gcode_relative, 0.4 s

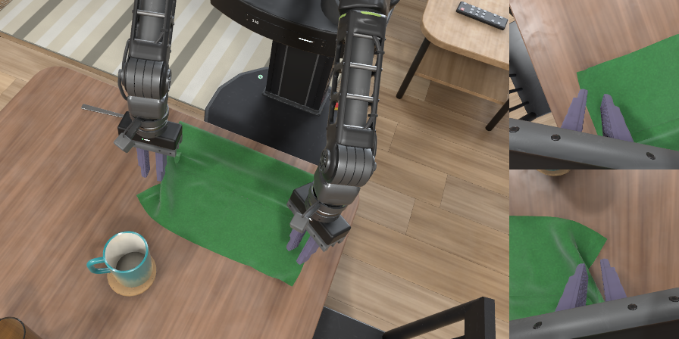R 656 -98 57, 13 -2 -99, 19 -98 4, 22. L 693 244 58, 21 -7 -97, -55 -83 -6, 22. Camera 1056 246 904, -50 -15 -85, -39 92 7

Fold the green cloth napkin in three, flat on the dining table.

T1 G91 G1 X16.9 Y-1.4 Z0.6 A1.0 B-0.7 C-16.1 S21.6
T2 G91 G1 X21.8 Y-1.8 Z0.6 A-2.3 B-1.2 C12.1 S22.5
